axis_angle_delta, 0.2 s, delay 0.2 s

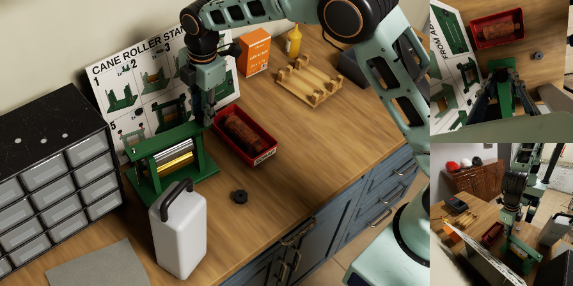R 593 76 1003, 0 0 -100, -100 4 0, 34. Base. Camera -9 615 1876, 45 -44 -77, -68 -73 1

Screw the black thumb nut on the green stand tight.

position: -0.1 0.1 0.0; rotation: 0.03 0.03 -1.00 6.0; gripper: 0.0
base: 0.0 0.0 0.0
